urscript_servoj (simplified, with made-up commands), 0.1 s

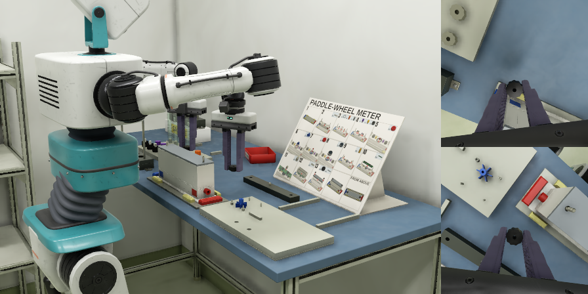R joints 101 31 -103 103 -82 81 -136, 435 -109 102, -1 0 -100, -46 89 0, 29. L joints 88 43 -88 105 89 -92 94, 447 186 103, 0 0 -100, 53 -85 -1, 29. Torso joints 385. Base. Camera -457 -1385 550, 54 81 -24, 83 -55 -1
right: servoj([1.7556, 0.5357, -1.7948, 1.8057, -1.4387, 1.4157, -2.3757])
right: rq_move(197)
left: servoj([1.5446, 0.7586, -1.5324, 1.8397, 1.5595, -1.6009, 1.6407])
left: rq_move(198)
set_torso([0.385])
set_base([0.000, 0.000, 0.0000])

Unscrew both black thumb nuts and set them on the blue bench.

right: servoj([1.6770, 0.5238, -1.8543, 1.7929, -1.5345, 1.3257, -2.2513])
right: rq_move(209)
left: servoj([1.4623, 0.7515, -1.5816, 1.8177, 1.4701, -1.5058, 1.4554])
left: rq_move(210)
